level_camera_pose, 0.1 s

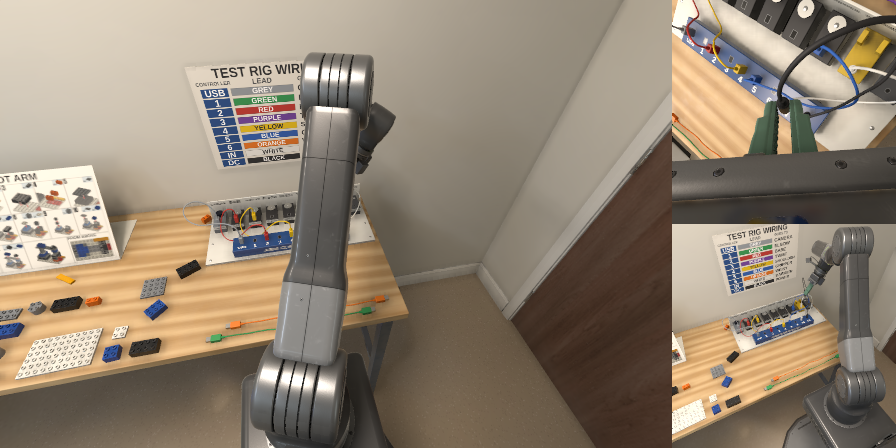R 4 550 749, -49 87 -2, 62 36 70, 11. Base. Head -12 44. Camera 755, 0 70 72, 100 0 0
R501637437451587498562536570011 B500500500 E500500

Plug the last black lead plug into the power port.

R509636446443582504543525587000 E500499
